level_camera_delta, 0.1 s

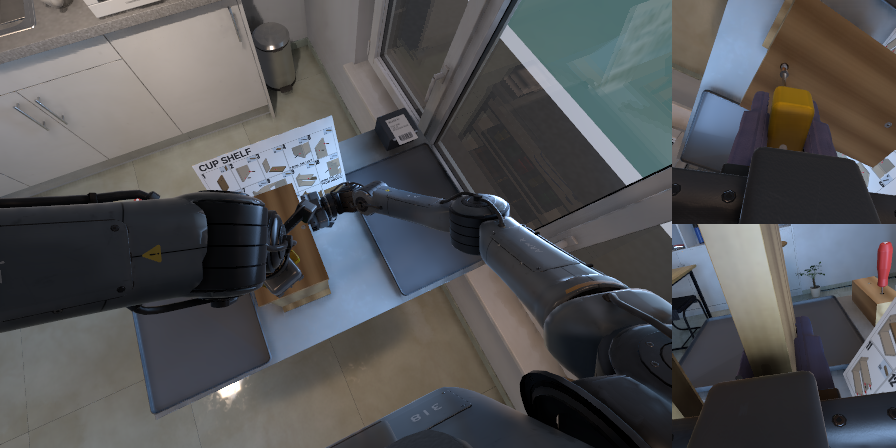R -149 742 259, -93 -1 -37, -37 0 93, 20. L -99 522 88, -1 100 0, -66 0 75, 26. Base. Camera 962, 0 94 33, 100 0 0

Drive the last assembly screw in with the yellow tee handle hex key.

R500500500500499500480 L500507499500555499474 B500500500
